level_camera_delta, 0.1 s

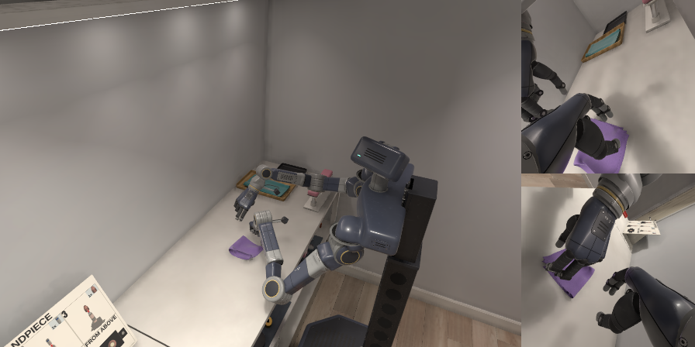R -63 1044 1365, -31 94 15, -43 0 -90, 40, tips 15 19 124, 24 74 125, 6 74 125, -10 40 66, -21 39 60. L 30 1111 1277, 0 100 0, 14 0 -99, 41, tips 15 -19 125, 24 -75 125, 6 -75 125, -10 -40 66, -21 -39 60. Base. Camera 1179, 1 51 86, 100 -2 0

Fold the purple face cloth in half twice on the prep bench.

R500500500t500500500i500501500m500499500r500500500l500500500 L500506501500498500486t500495500i500505500m500505500r500500499l500500499 B500500500
